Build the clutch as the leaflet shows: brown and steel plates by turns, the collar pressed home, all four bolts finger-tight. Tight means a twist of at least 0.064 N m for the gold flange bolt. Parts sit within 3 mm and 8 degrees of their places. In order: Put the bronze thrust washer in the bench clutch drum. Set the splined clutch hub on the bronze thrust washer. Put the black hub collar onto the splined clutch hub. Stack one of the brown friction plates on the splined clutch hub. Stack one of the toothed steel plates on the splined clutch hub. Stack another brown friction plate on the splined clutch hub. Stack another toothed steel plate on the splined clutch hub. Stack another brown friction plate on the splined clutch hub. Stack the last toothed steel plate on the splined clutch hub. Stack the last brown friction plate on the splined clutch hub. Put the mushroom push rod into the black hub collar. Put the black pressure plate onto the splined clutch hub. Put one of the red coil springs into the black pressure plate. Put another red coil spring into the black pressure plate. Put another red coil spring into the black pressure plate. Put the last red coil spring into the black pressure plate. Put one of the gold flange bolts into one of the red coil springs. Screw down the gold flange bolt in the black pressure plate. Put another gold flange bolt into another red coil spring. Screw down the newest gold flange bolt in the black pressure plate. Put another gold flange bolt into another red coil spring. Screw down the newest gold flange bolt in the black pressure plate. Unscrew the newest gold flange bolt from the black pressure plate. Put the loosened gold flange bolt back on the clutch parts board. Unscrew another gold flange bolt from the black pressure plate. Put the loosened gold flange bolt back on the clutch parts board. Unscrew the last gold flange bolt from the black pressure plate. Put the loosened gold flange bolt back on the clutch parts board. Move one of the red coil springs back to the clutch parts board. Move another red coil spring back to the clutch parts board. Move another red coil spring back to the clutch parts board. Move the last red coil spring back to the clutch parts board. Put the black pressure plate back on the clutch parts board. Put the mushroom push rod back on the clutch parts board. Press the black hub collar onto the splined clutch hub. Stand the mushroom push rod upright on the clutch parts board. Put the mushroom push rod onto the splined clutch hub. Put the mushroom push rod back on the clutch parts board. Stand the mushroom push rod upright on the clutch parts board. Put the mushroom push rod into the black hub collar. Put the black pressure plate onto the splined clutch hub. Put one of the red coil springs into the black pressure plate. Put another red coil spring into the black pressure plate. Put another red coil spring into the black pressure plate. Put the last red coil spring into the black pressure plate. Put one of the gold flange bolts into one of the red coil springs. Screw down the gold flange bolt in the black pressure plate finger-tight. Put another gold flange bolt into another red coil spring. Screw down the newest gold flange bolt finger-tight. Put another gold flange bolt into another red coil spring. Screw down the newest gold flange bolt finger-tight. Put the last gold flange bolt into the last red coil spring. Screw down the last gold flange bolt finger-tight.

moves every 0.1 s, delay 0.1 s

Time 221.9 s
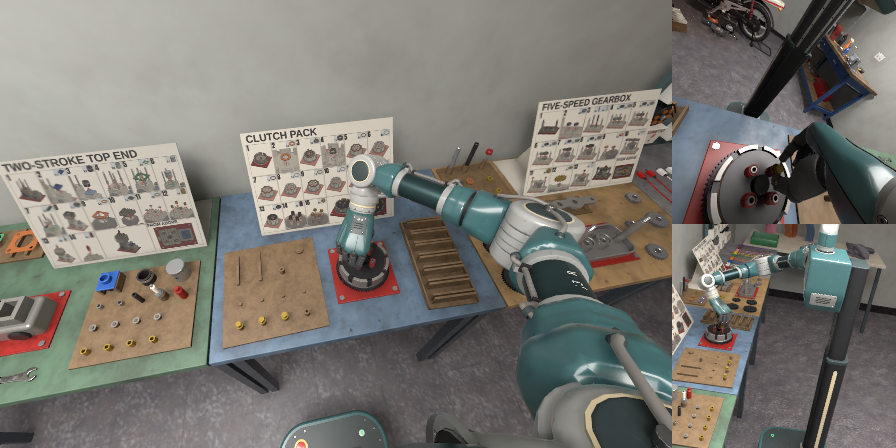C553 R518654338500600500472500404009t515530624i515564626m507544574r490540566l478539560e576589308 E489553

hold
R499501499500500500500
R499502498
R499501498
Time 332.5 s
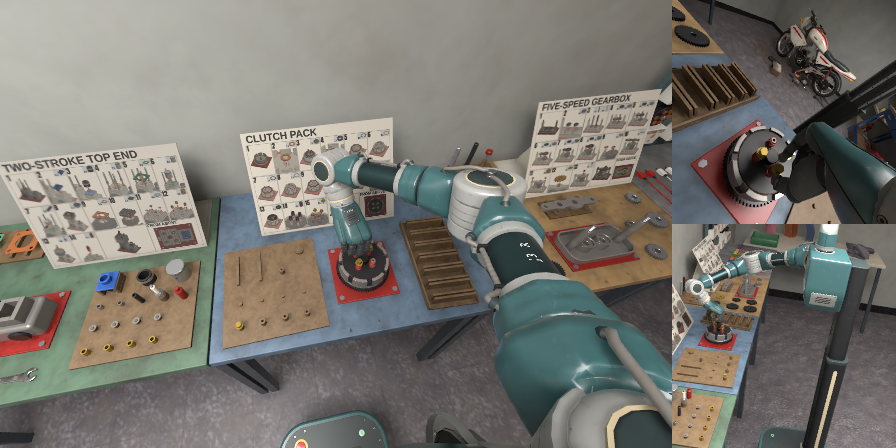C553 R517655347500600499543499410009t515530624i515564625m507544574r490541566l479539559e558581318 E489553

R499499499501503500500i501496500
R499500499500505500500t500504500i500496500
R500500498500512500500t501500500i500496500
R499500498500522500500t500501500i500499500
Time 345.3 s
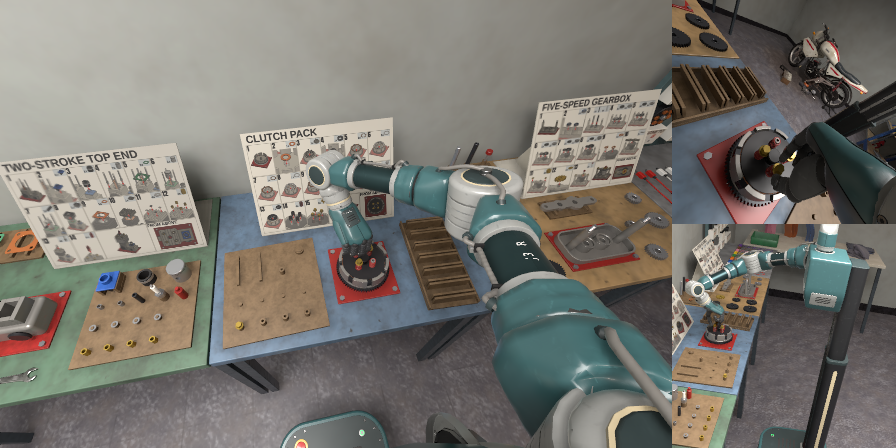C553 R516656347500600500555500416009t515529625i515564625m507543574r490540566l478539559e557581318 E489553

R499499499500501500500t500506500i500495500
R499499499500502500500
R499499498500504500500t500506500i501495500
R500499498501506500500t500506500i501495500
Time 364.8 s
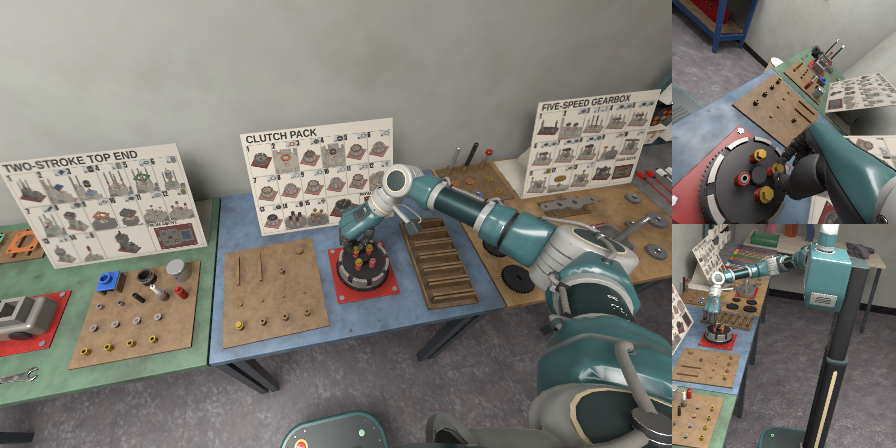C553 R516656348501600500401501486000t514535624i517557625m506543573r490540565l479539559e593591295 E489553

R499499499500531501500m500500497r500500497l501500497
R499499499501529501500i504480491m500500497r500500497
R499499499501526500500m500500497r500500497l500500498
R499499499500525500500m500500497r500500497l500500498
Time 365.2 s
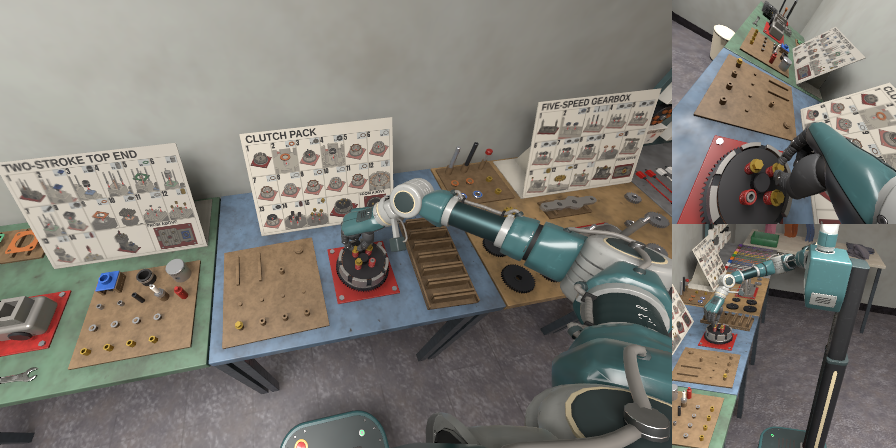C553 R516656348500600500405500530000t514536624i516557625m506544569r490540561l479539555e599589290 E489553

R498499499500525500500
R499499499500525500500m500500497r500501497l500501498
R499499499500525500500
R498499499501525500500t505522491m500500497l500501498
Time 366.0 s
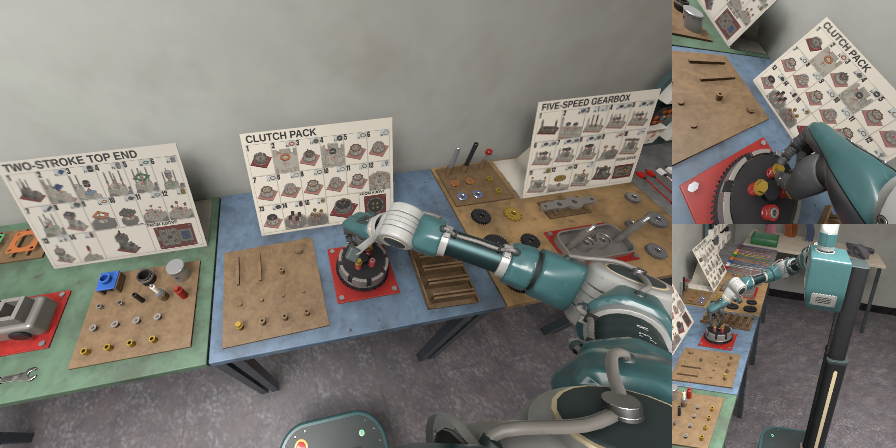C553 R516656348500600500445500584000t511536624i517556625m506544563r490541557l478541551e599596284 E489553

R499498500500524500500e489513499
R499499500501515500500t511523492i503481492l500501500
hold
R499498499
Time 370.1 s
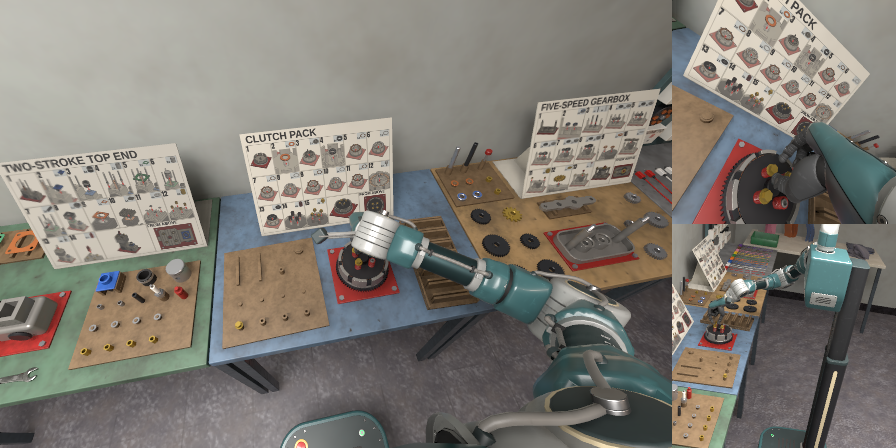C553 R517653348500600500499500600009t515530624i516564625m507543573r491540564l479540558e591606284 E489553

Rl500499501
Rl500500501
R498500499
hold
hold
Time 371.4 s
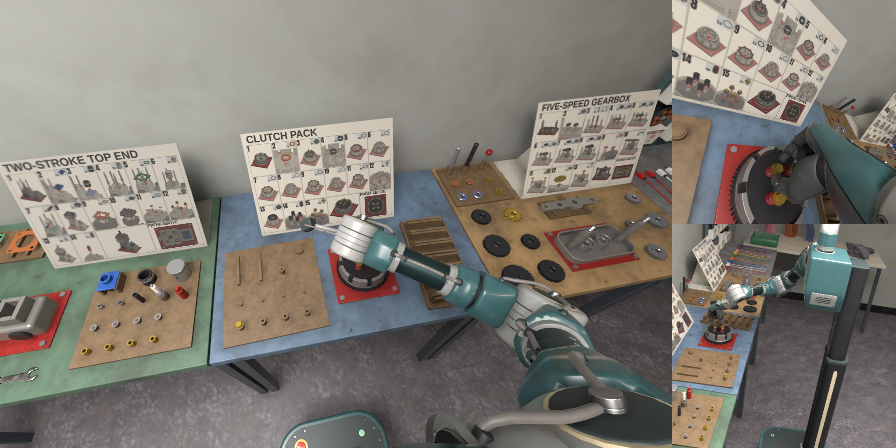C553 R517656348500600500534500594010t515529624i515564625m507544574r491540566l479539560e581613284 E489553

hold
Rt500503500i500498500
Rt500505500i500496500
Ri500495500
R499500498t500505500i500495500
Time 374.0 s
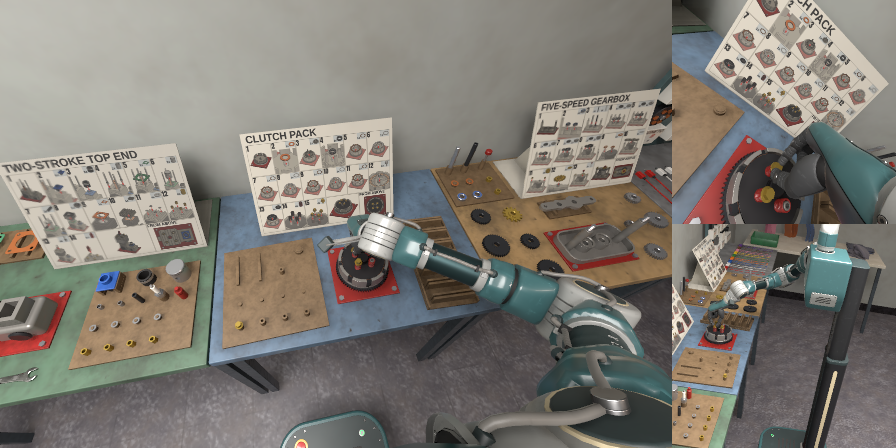C553 R516656348501600499476501597000t520536624i516557625m507545563r490543556l478542551e595602283 E489553

R498499499500477500500t495519493i504481492
R498500499500477500500
R499499499500479501500
R500499499500487501500
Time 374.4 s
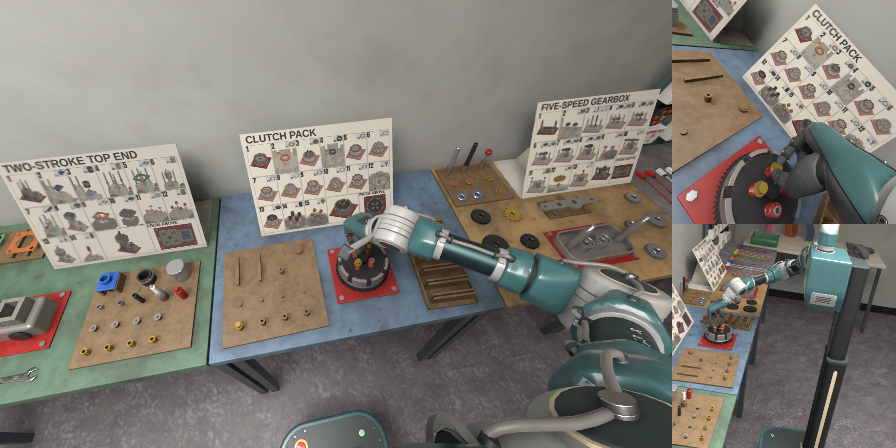C553 R516656348501600500448501585000t515536624i520557625m507545563r490543556l478542551e598597284 E489553

R500499499t506518493
hold
Rt509518493
R499500499500498500500t509517494i498484493
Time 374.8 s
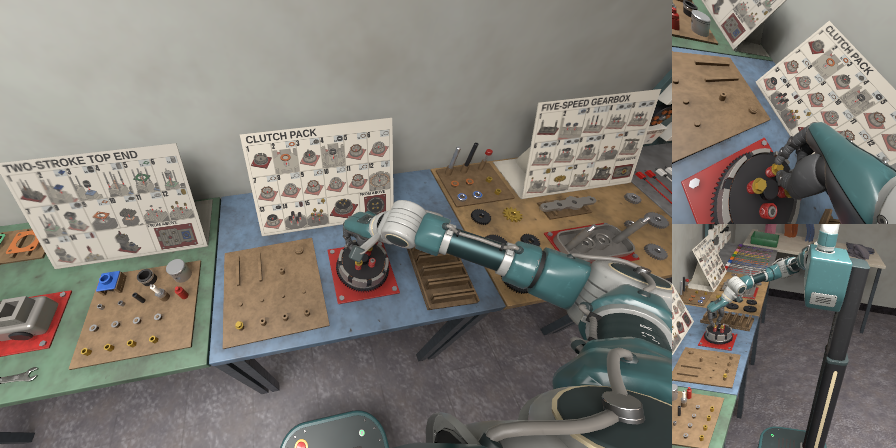C553 R516656348500600500439500579000t510537623i521555625m507545563r490543556l478542551e600595285 E489553

R499500498500489499500t509515495i497485494
R499500498500478499500t510514496i498487495
R499501499500470499500t510513496i500487495e503474517
R500501499500467500500i501488496e500471521
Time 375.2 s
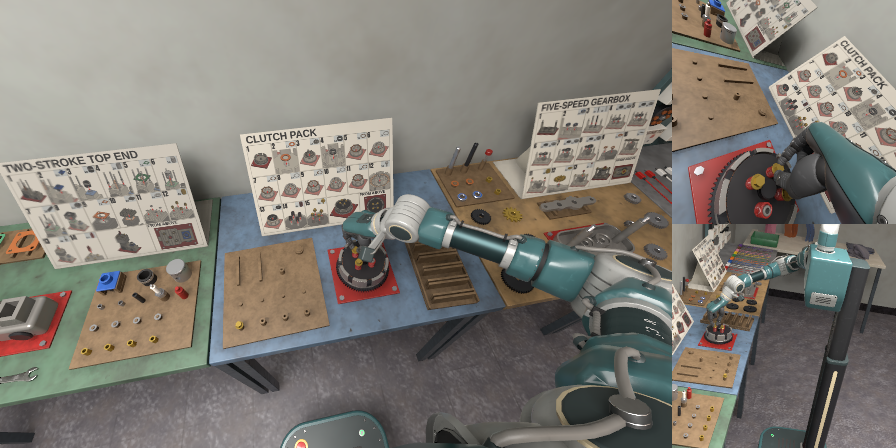C553 R516656348500600500419500558001t515536624i517557625m507545563r490543556l478542551e600588289 E489553

R500501498500466500500t505513496i501489496
R500501498499464500500t503512496
R499501497499461500500t501511496
R499501497499459500500t500511497
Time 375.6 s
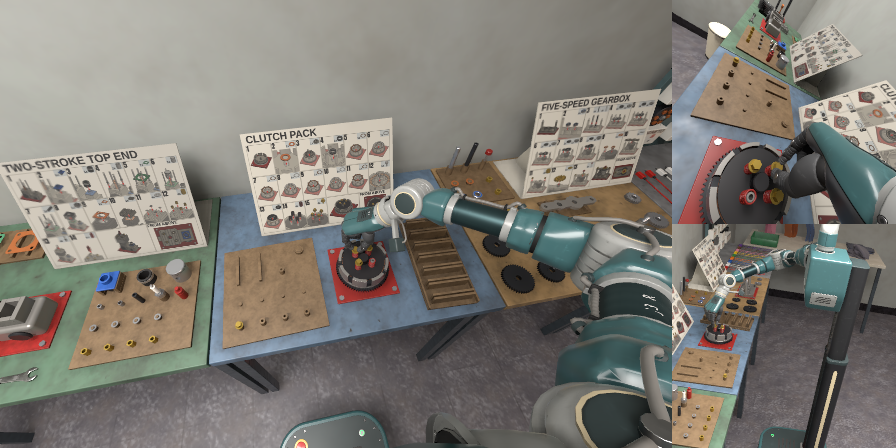C553 R516656348500600500400500509000t519536624i516558626m507545563r490543556l478542551e597585295 E489553

R499501497500453499500t499510497
R499501497500446499500e462504528
R499501497499442499500
R500501497499441499500
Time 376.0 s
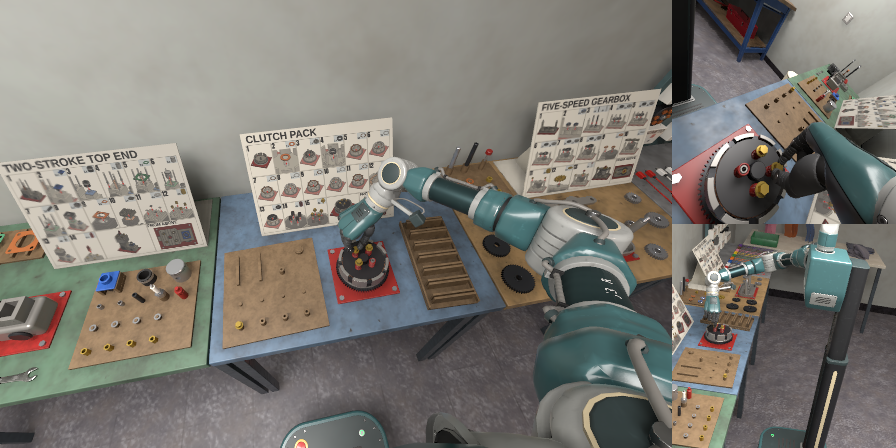C553 R516656348499600501422500438001t518536624i516558626m507545563r490543556l478542551e582586306 E489553

R500500497499441498500
R501500497499441498500e452493523
R501500498499441498500
R501500498500443498500t499510497
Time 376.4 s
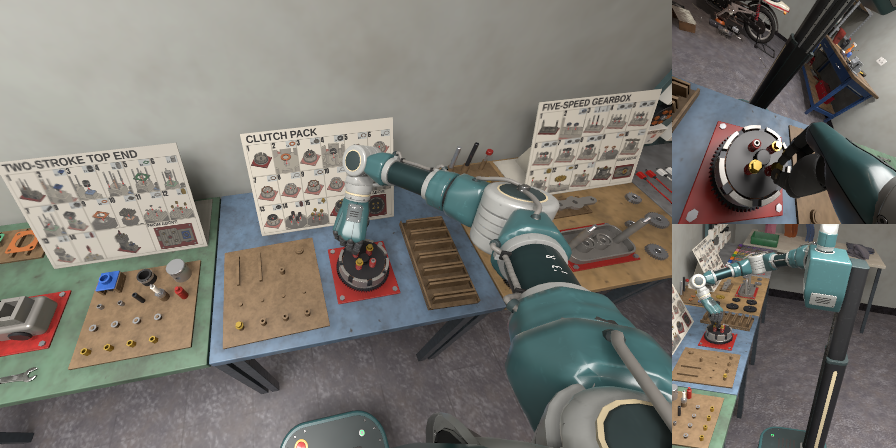C553 R516656347499600500497500400001t518536624i516558626m507545563r490543556l478542551e564584315 E489553

R500500498500461498500
R500500499500484499500
hold
hold
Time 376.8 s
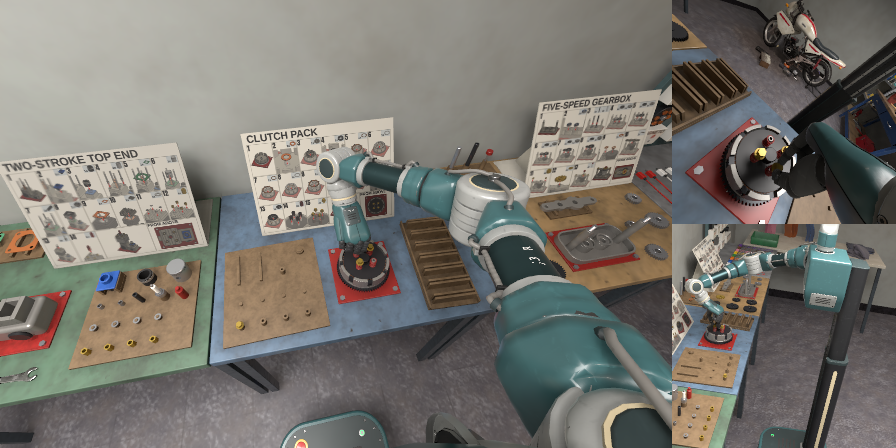C553 R516656347500600500532500405001t516536624i516558625m507545563r490543556l478542551e559583317 E489553

R500500499500503499500t500509497i502490496
R500500499500509499500t500504499i501496499
R500500498500527500500t501500500i500501500e511502496
R500500498501546500500t501499500
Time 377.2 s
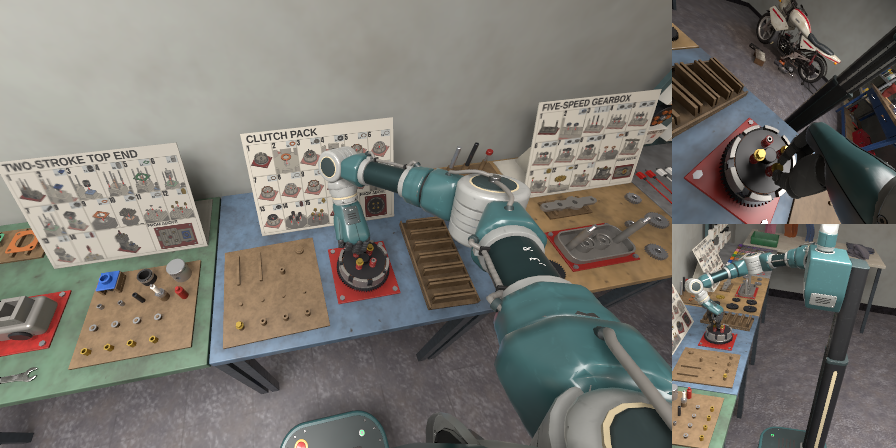C553 R517656347500600500514500401002t516535624i516559626m507545563r490543556l478542551e562583316 E489553

R501500498501556500500t501498500i499502500
R500499498501557501500t501498500i500502500e541506483
R498498499501557501500t500496500i499505500m500500501
R498498499500558501500m500501503r500497503l500499501
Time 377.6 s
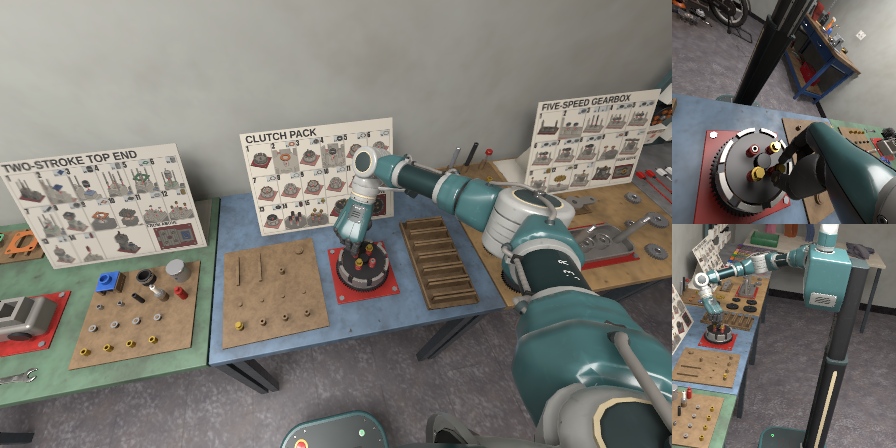C553 R516656347501600500438501422007t516532625i516562626m507545563r490543556l478542551e577586309 E489553

R498499499500558502500t499498500m500499506r500498506l501498505e545502471
R499499499501556502500m499498508r500499505l500498504
R499498499501551501500i500499500r500500503l501499506
R498498499501546501500m500500502r500501504e528491480
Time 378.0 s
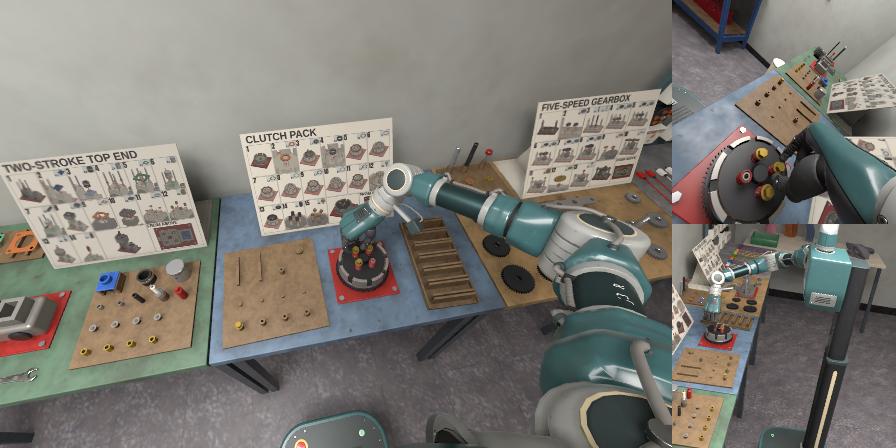C553 R517656347501600500402501482010t516530625i515565626m506544570r490541561l478540555e591586300 E489553

R498499499501543501500m500500502l501499504
R498499499501540501500m500500502r500500502l500500502e516501483
R498499498501538501500r500500502l500500501e510516479
R497498498501539501500m500500502r500499501e504528476
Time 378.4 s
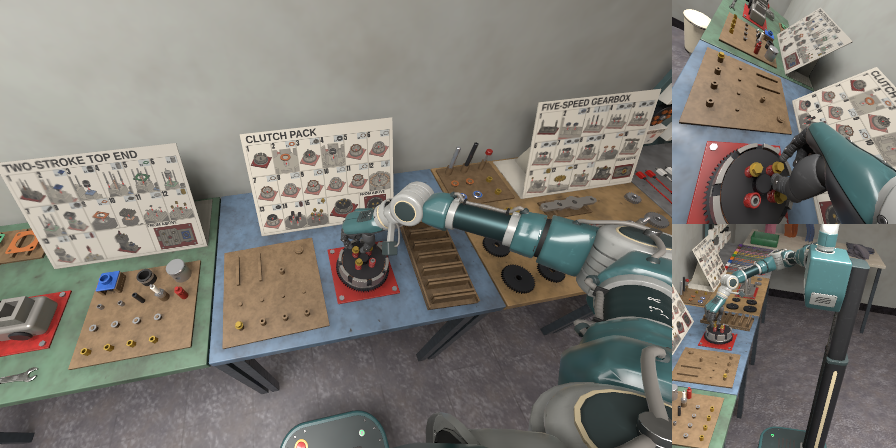C553 R516656347501600499413501549009t515530625i515564626m506543573r490541565l479539559e601586290 E489553

R497499498501542501500r500499501e496540473
R498500499501545501500e486548473
R500500500501549500500
R501500500501553500500
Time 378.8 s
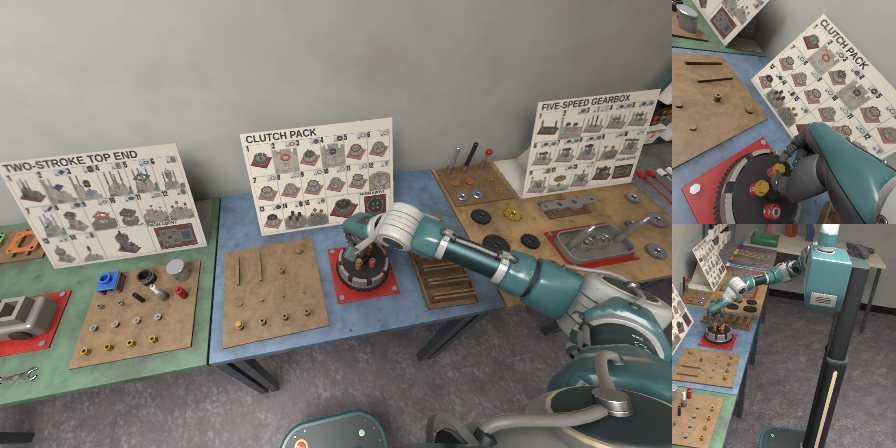C553 R516656347500600499461501592009t515530625i515564626m506543574r490540566l479539559e595604280 E489553

R500499500501538500500
R499499499500516499500
hold
hold
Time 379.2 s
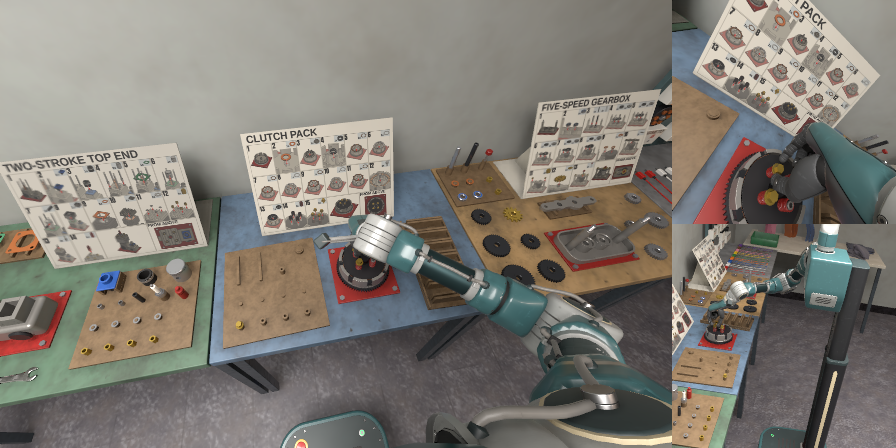C553 R516656348500600500494500600009t515530625i515564626m506543574r490540566l479539559e589611279 E489553

R499500499500499500500t499502500i500497500
R499500499501498500500t500506500i501494500
R499500499500496499500i501494500
R499500498500492499500t500505500i501494500
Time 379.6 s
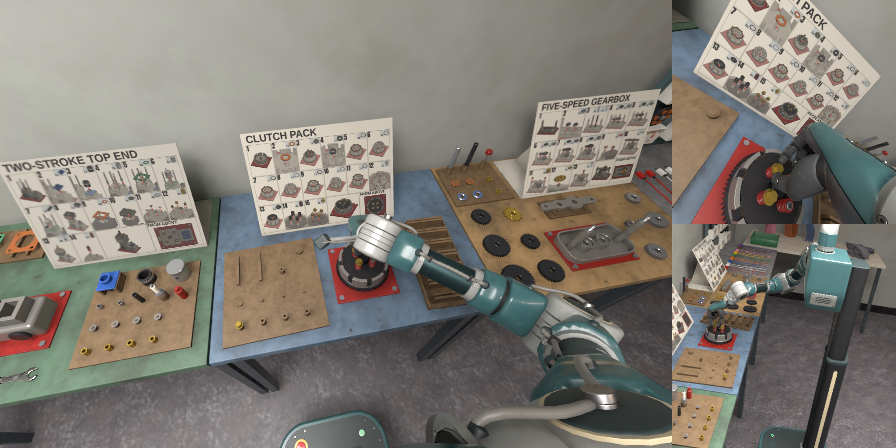C553 R516656348500600500491500600003t515534625i516559626m506543574r490540566l479539559e589610279 E489553

R499500499500482500500t500501500
R499500499500471500500t500505498i501494498m500500499
R500501498499459500500t501510496i502490496m500500497r500500498l500500498
R499500497499451500500t501513495i502488495r500500497e523458517
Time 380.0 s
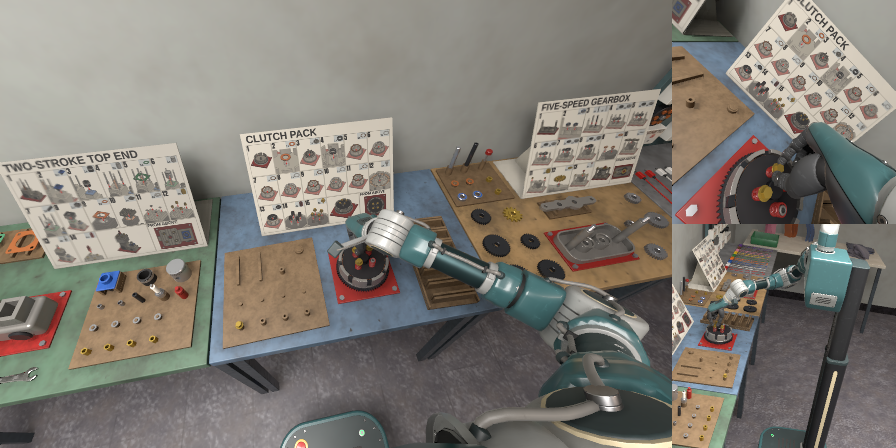C553 R516656348501600500452501587001t516535624i516558626m506543573r490540565l479539559e596602281 E489553

R499500498500453500500t501511496m500500497l501500497e516452526
R500500499500459500500m500500497r500500497e508457526
R500500499499462500500m500500497r500500497l501501498e499470523
R500500498499463500500m500500497r500500497l500500498
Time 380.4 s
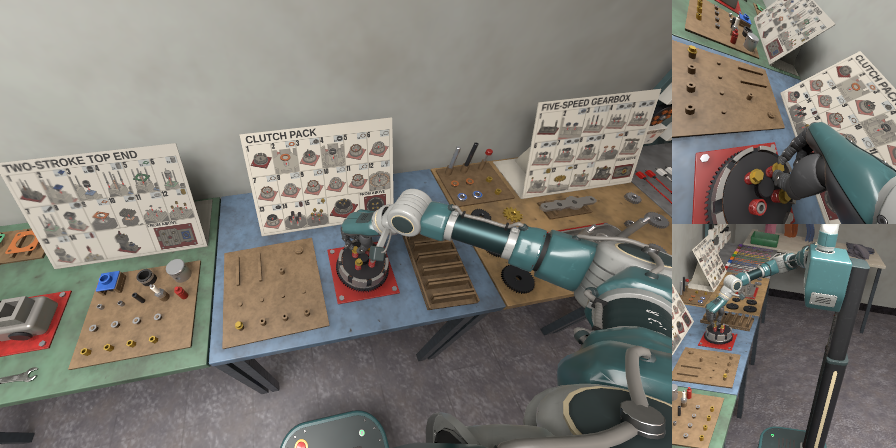C553 R516656348501600500409501542000t516535624i516557625m506544569r491540561l479540556e600586291 E489553

R500500498499462500500
R500500498499460500500t500511497m500500497r500500497l500500498
R499500498499454500500
R499500498499447500500m500500497l500501498
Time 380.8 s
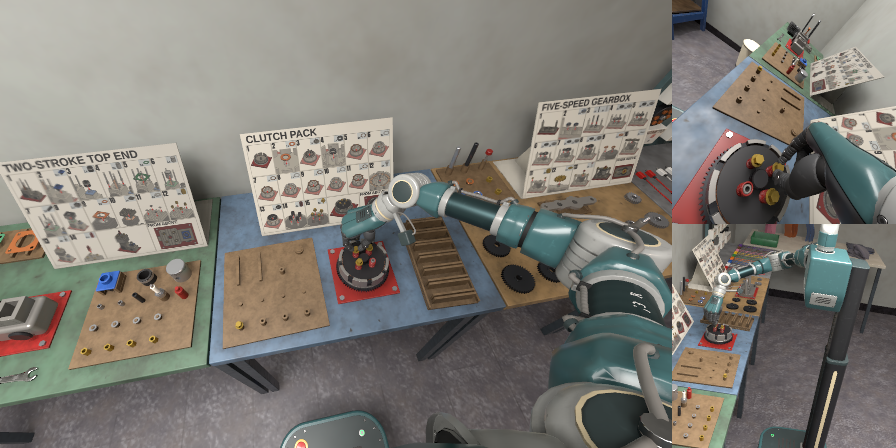C553 R516656347501600500402501482000t516536624i516558626m507544566r491540558l479540553e593587298 E489553

R500500499499444500500m500500497r499501499l500501498e457502530
R500500498499444499500
R499500498500444499500m500501498r500501499l500501499e453494528
R499499498500444499500
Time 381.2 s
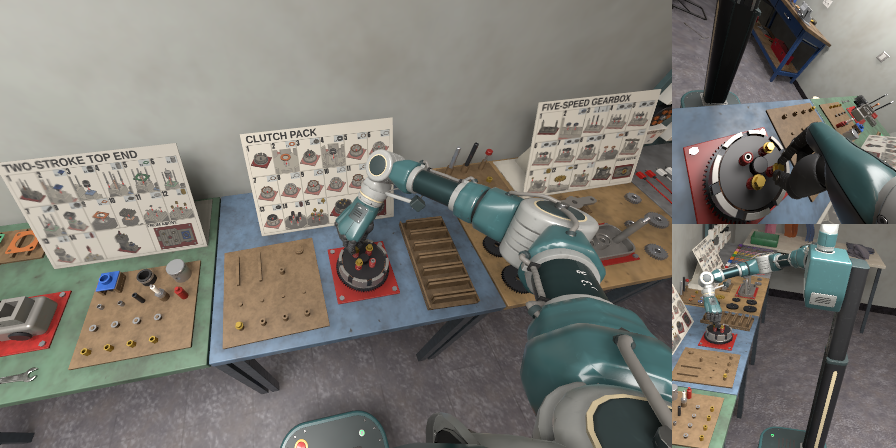C553 R516656347499600500447500415000t515535624i516557625m507544563r490541557l478541552e575586310 E489553

R500499499500444498500r500501499e457490520
R500499499500448498500
R500499499500467499500
R500499499500488499500r499502499
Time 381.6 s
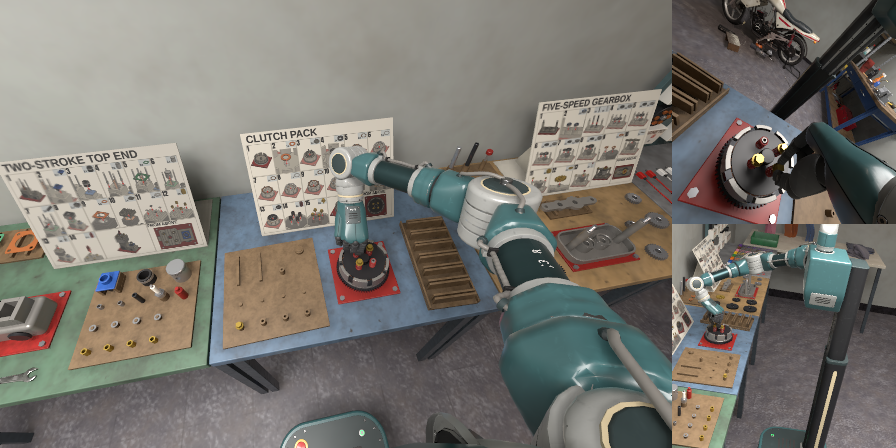C553 R517656347500600500513500401001t515535624i516557625m507545562r490541556l478541551e562583316 E489553

hold
hold
R499500499501503500500t500508497i501491497
R499499499501509500500t500503499i500497499
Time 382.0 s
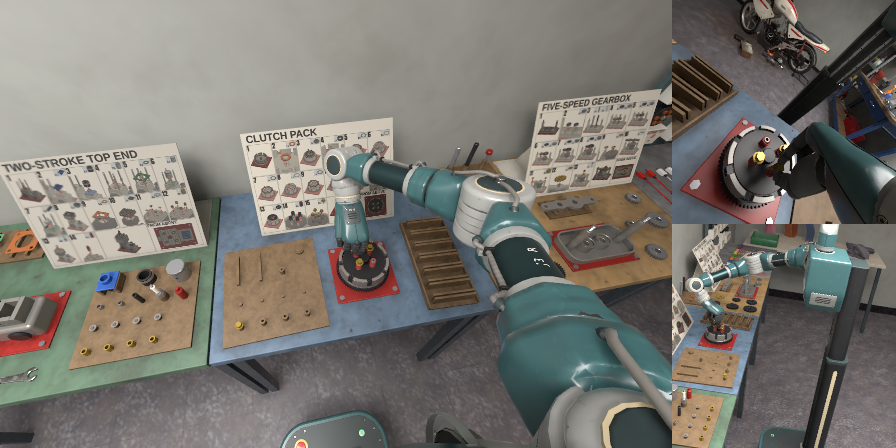C553 R516656347500600500513500401001t515535624i516558625m507545562r490543556l478542551e562583316 E489553

R500499499500527500500t500499500i500501500r500499500
R499499499500546501500t501499500i500501500e528504489
R500499498501555501500t501498500i500502500
R499498498501556501500t501498500i500502500
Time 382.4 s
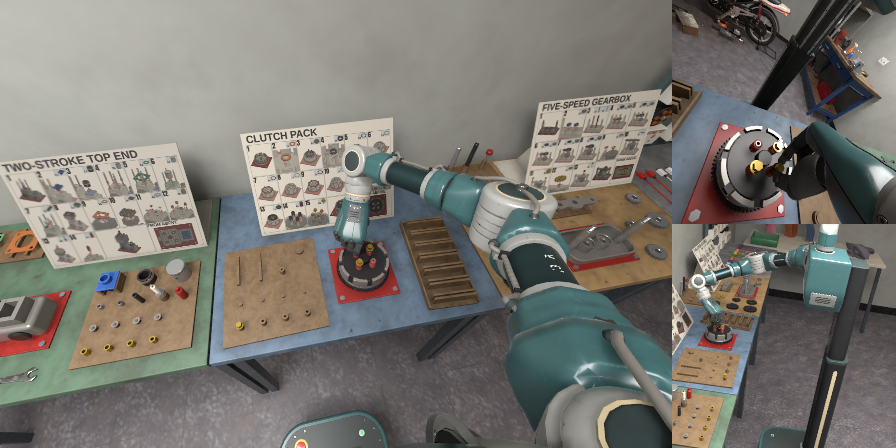C553 R517656347501600500457500410004t515533624i516560626m507545562r490542556l478542551e572585311 E489553

R498498499501556501500t500496500i499504500e545503476
R498499499501557501500t500497500
R499499499501557501500m500500502r500499502l500499501
R499499498501555501500m500499507r500499506l500499504e538493473
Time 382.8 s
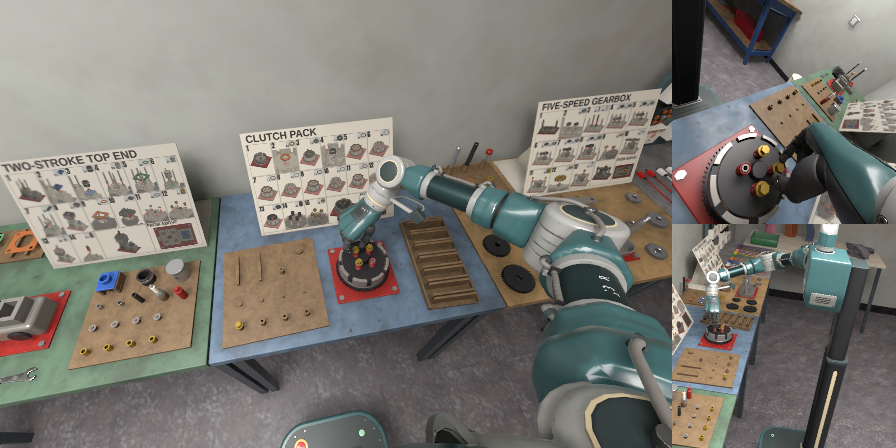C553 R516656347502600500404502472010t515530624i515564626m507545563r490542557l478541551e591585300 E489553

R499499498501548501500m500499505l500499503
R498499498501541501500m500498505l501499505
R498499499501537501500m499500505r500500502l501499504
R498499498501536501500r500500502l501499504e510510483
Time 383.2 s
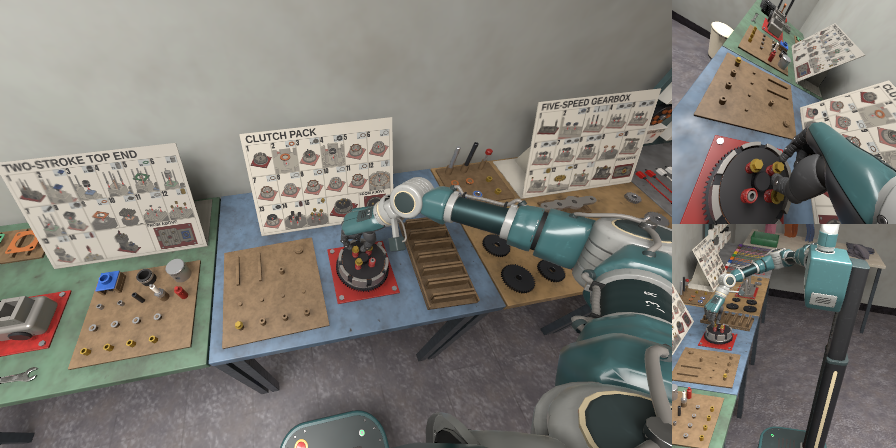C553 R516655348502600500406502535009t515530624i515564626m507543570r490541562l479540557e600582293 E489553

R498500497501536501500m500501504r500500502l500500502e505525478
R498500498501537501500r500500502e499535475
R498499499501543501500m500500502r500500502l500500501e488548472
R499500500501551500500e477553475
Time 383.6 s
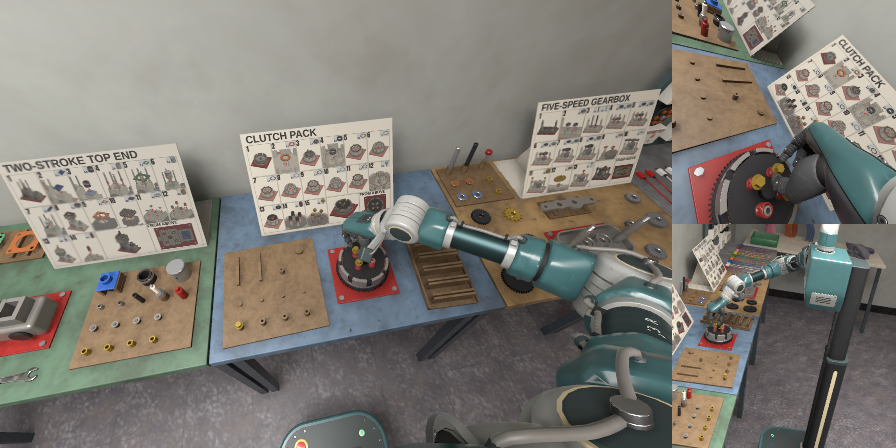C553 R516656347500600500440500580009t515530624i515564626m506543574r490541565l478539559e599597283 E489553

R500501500500557500500
R500500500501556500500
R500500499501539499500
hold
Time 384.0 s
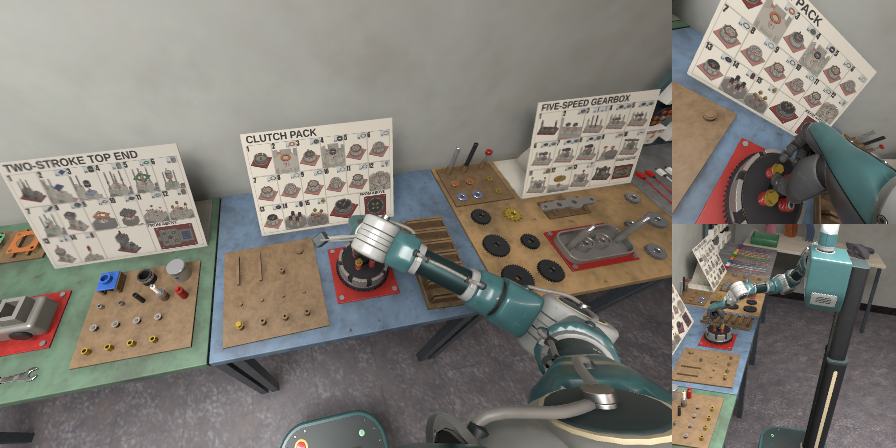C553 R516656348499600501509500600009t515530624i515564626m506543574r490541566l478539560e586614279 E489553

R500500498500503499500
hold
Rt500501500i501497499
Rt500504500i501493500
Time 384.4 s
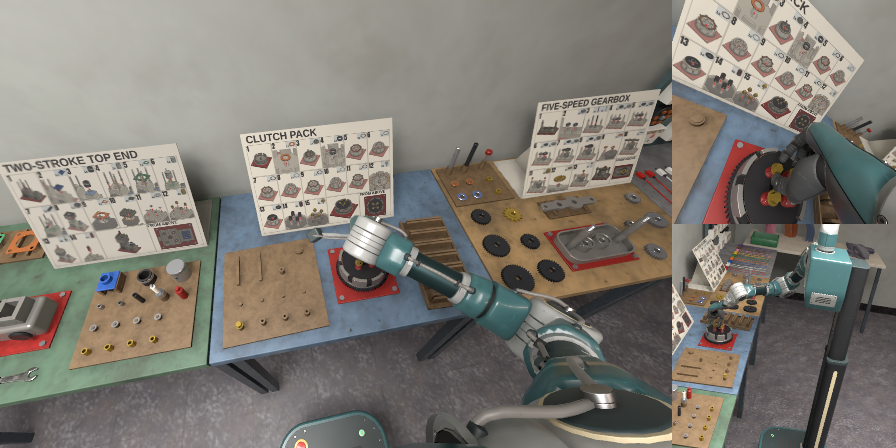C553 R516656348500600501511499599009t515530624i515564626m506543574r490541566l478539560e584614279 E489553

R498500499499498500500i501495500
R499500498499496500500t500504500i500495500
R500500498500493500500t500504500i501494500
R500500498500484500500t500504500i500499500
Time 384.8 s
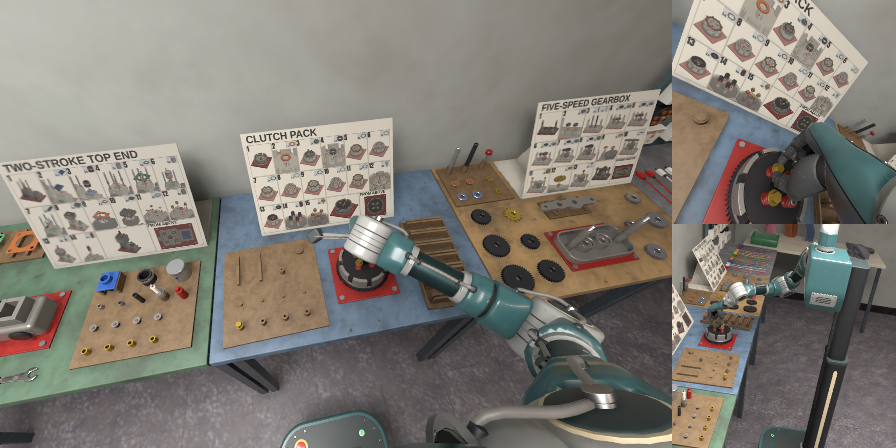C553 R516656347500600500506500600002t515534624i516559626m506543574r490541566l478539560e586613279 E489553

R499500499500473499500t500502499i501496498
R499500499500462499500t500505498i501491496m500500498r500500499l501500498
R499500499500454500500t500509497i502486495m500500497r500500497e530464509
R499500498499452500500t500510497m500500497l501500497e526458516
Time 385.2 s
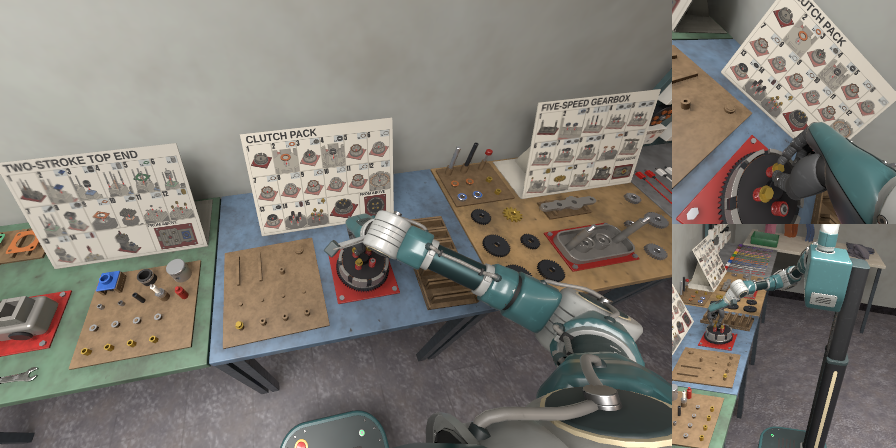C553 R516656347501600500455501589001t516535624i516557625m506544573r490541564l479539558e596603281 E489553

R499500498499454500500m500500497r500500497e518453524
R499500498499457501500m500500497r500500497l501500497e510453527
R501500499499461501500t501510497m500500497e502461525
R501500499500464500500m500500497r500500497l500500498
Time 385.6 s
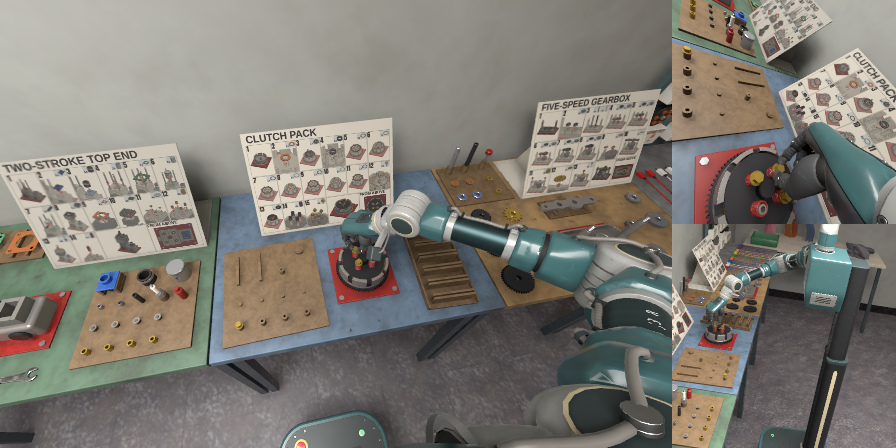C553 R516656347501600500414501551001t515535624i516557625m506544569r490541561l479539555e600589289 E489553

R501500499500463500500m500500497l500500498
R500500498499460500500
R500500498499456500500m500500497r500501497l500501498
R500500499499452500500
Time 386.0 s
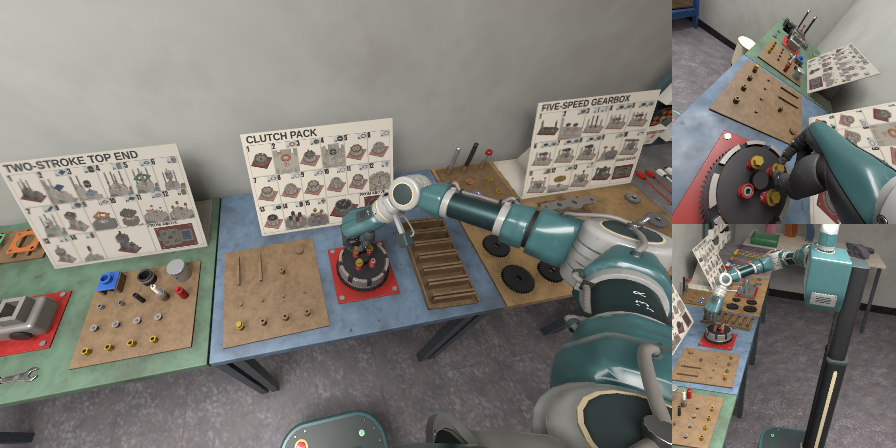C553 R516656347501600500400501496000t515535624i516557625m506544566r490540559l479539553e596585296 E489553

R499500499499450500500e463503527
R499500499500449499500m500501498r500501499l500501499
R500500499500448499500
R500499499500448499500
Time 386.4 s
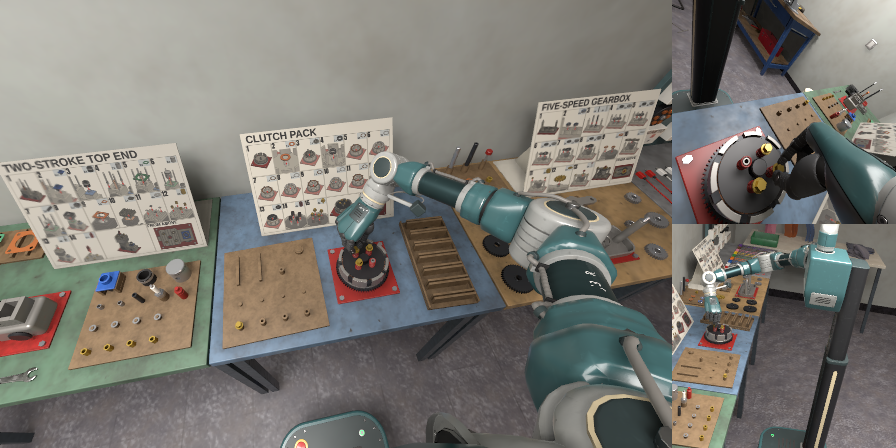C553 R516656347499600500436500423001t515535624i516557625m506545563r490542556l478541551e578586309 E489553

R500499499500448499500e457493522
R499500499500448498500
R499499499500453498500
R499499499500471499500
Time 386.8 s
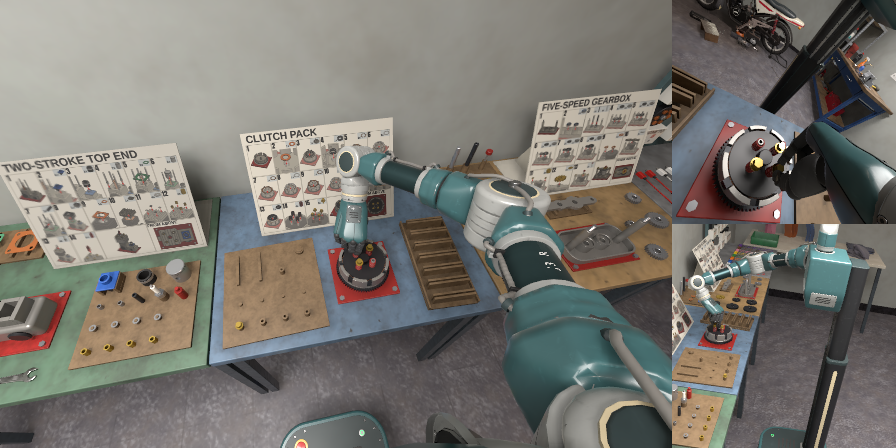C553 R516656347500600499505499400001t516535624i516557625m506545563r490542556l478541551e563583316 E489553

hold
hold
hold
R499499499501503499500t500507498i501492498r500501500
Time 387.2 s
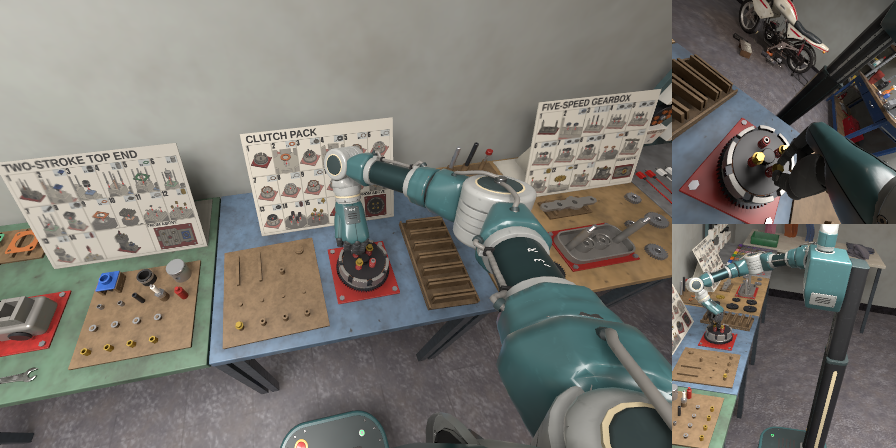C553 R516656347500600499514499401001t516535624i516557625m506545563r490542556l478541551e561583316 E489553

R500499499501509499500t500502499i500498499r500501500
R500499499501527500500t500499500i500501500r500499500
R499499499501545501500t500499500r500499500e528504490
R500499499501554501500t501498500i500502500
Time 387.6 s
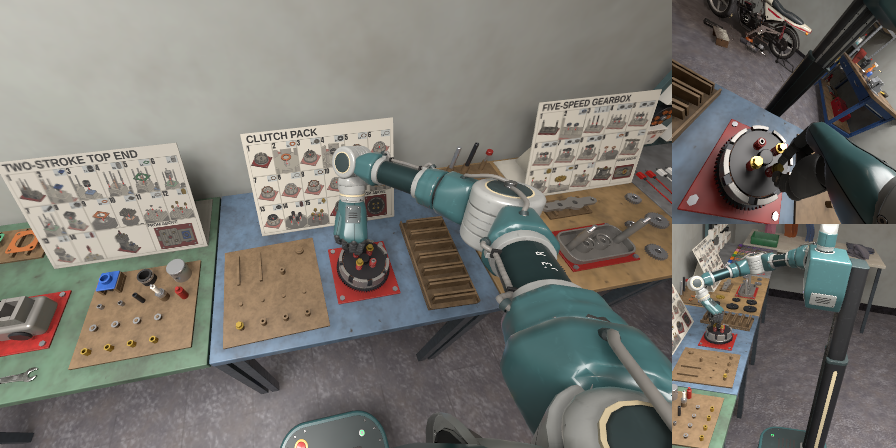C553 R516656347501600500476500403004t515533624i516559626m506545563r490542556l478541551e568584314 E489553

R500499499501556501500t501498500i500502500
R499499499501557501500t500496500i499503499e545504475
R499499499501557501500t500498500i499503499
R499499499501557501500m500500501
